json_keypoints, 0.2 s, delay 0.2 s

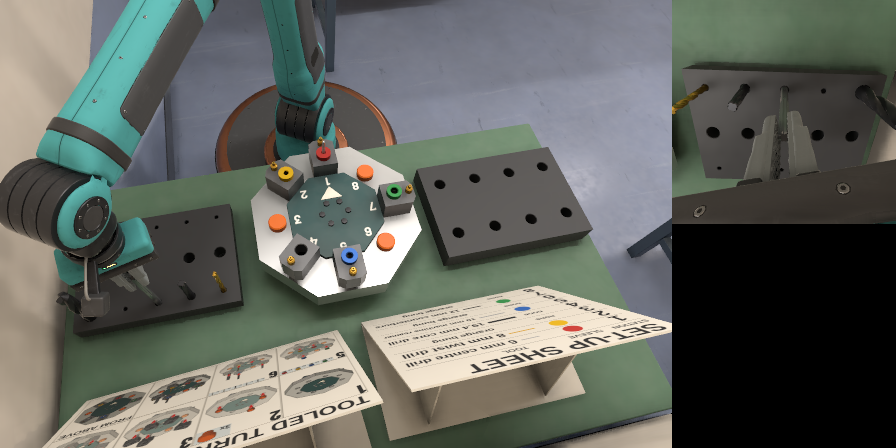R 655 -245 138, 0 0 -100, 43 -90 0, 9. Camera 905 34 777, -47 4 -88, 3 100 3
{"arm": {"points": [655.1, -245.5, 258.4, 649.2, -232.3, 138.4, 661.5, -258.4, 138.4]}}

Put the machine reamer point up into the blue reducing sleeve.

{"arm": {"points": [652.2, -212.5, 338.4, 648.3, -203.3, 218.5, 656.8, -221.4, 218.4]}}
